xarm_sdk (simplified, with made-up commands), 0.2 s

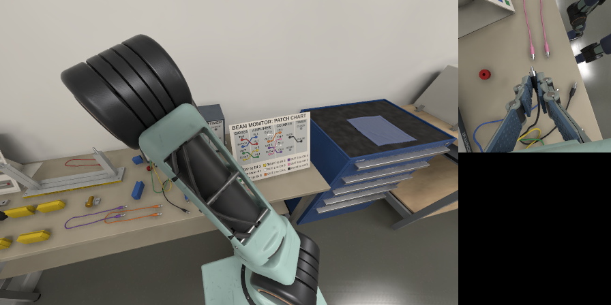R 433 169 139, -4 -35 -94, -99 10 1, 11. Base. Head -14 46. Camera -2 115 706, 68 -17 -72, -25 -97 0
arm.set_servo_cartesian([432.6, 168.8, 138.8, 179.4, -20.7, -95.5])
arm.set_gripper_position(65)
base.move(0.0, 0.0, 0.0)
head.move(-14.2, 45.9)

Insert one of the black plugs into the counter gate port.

arm.set_servo_cartesian([449.5, 145.9, 144.8, 179.4, -20.7, -80.5])
arm.set_gripper_position(0)
base.move(-0.1, 0.0, 0.0)
head.move(-14.2, 45.8)
